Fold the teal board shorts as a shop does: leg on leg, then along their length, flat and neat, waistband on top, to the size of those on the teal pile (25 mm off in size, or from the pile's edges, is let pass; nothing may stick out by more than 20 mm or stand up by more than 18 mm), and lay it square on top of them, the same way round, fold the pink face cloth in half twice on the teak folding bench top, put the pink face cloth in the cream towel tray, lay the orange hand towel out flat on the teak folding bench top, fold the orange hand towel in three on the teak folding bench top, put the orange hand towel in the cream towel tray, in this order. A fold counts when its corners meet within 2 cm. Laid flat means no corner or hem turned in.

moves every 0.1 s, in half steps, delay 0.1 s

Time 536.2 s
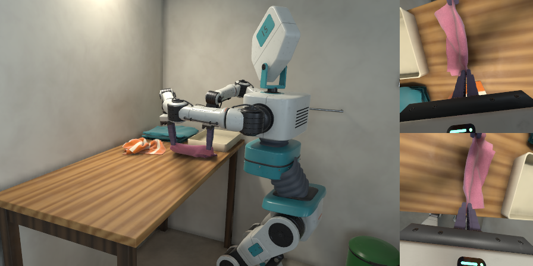C513 R512600619497598517537485592005e555528669 L466601636514598511463515408004e476544557

R511460519 L507460521
R510462522 L508462523
R510464524 L509462525
R511466526 L509464526
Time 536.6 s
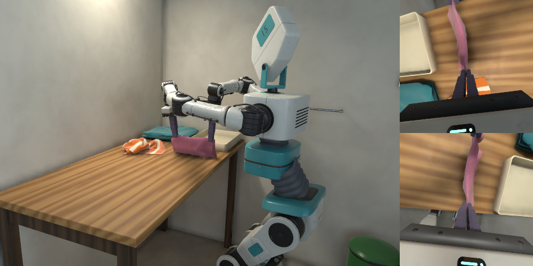C513 R514591623497598517537485592005e560524673 L467592641514598511463515409004e480538563

R511468526 L509466526
R512472523 L509474525
R509478520 L505480522
R506486515 L504486514
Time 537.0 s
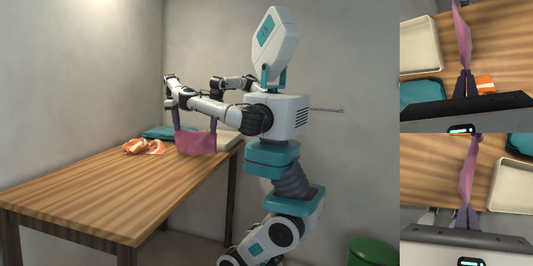C513 R516584629497599517537485592005e565521676 L470584646514598511463515409004e486534571

R504492509 L501490508
L500496504
hold
hold
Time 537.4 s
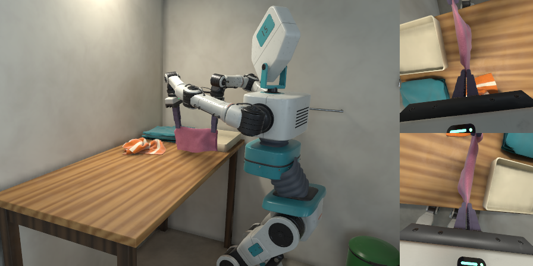C513 R517582631498598517537485592005e566520677 L470582649514598511463515409004e490532574

hold
hold
hold
hold
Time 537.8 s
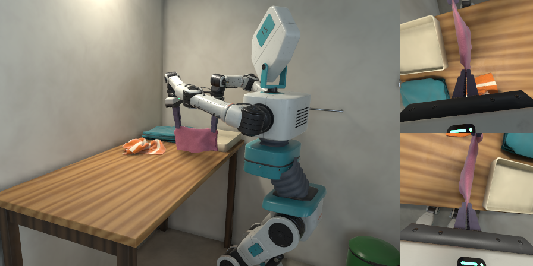C513 R517582631498598517537485592005e566520677 L470582649514598511463515409004e490532574

hold
hold
hold
R502498499
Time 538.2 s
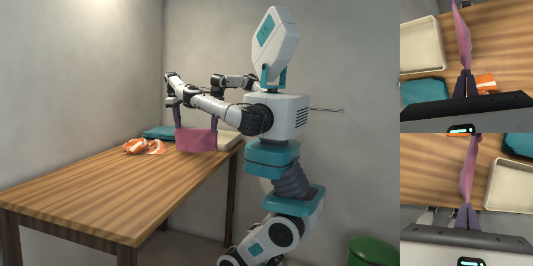C513 R517582631498598517537485592005e566520677 L470582649514598511463515409004e490532574

hold
hold
hold
hold
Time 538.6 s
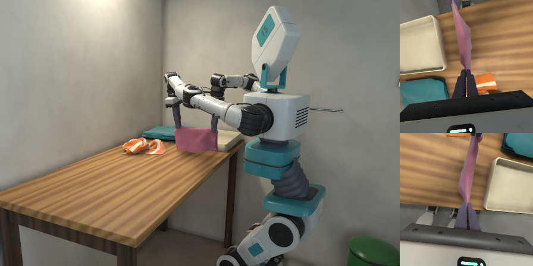C513 R517582631498598517537485592005e566520677 L470582649514598511463515409004e490532574

hold
hold
hold
R500502500
